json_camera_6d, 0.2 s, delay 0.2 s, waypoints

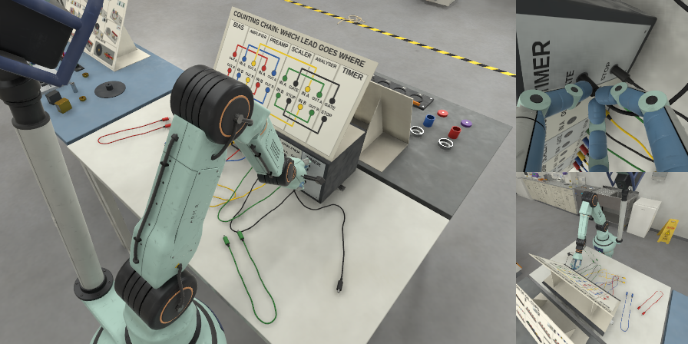R 129 8 1104, 34 5 94, -66 72 20, 7, tips 0 -21 147, 7 -2 141, -7 -2 141. Base. Camera 925, 0 -69 -72
{"arm": {"position": [0.129, 0.008, 1.104], "rotation": [0.670, 0.689, -0.276, -0.660, 0.723, 0.203], "gripper": 0.007, "thumb": [0.000, -0.021, 0.147], "index": [0.007, -0.002, 0.141], "middle": [-0.007, -0.002, 0.141]}, "base": [0.000, 0.000, 0.000]}

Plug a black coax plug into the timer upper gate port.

{"arm": {"position": [0.128, 0.008, 1.102], "rotation": [0.667, 0.692, -0.276, -0.664, 0.721, 0.199], "gripper": 0.037, "thumb": [0.000, -0.023, 0.146], "index": [0.023, 0.014, 0.147], "middle": [-0.023, 0.014, 0.147]}, "base": [0.000, 0.000, 0.000]}
